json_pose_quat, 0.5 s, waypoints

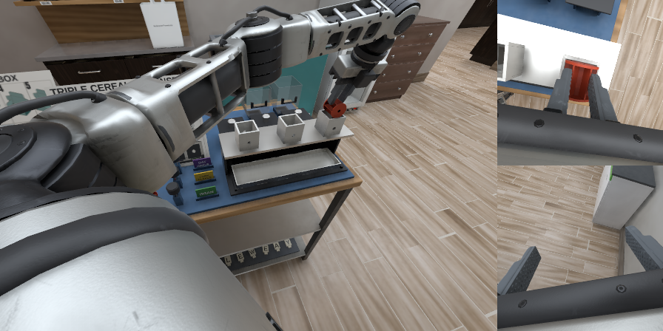R 413 -356 462, 77 -36 -53, -18 -92 36, 110. L 640 242 254, 16 28 -95, 87 -50 0, 23. Base. Head 45 46. Camera 97 57 510, 49 49 -72, 71 -71 0
{"right": {"position": [0.413, -0.356, 0.462], "rotation": [0.205, 0.875, 0.000, 0.438], "gripper": 0.110}, "left": {"position": [0.640, 0.242, 0.254], "rotation": [0.082, -0.855, -0.493, -0.140], "gripper": 0.023}, "base": [0.000, 0.000, 0.000], "head": [0.785, 0.802]}

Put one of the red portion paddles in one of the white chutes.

{"left": {"position": [0.640, 0.242, 0.249], "rotation": [0.082, -0.855, -0.493, -0.139], "gripper": 0.012}}
